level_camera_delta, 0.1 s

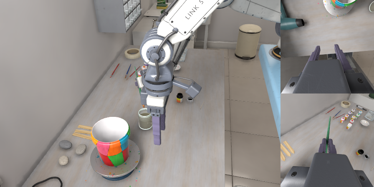R -38 543 855, -31 57 76, 92 0 38, 7. L 23 456 471, 0 100 0, 27 0 96, 44. Camera 738, -4 57 82, 100 6 0

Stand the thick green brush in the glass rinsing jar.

R502515496500500500498 L500500500
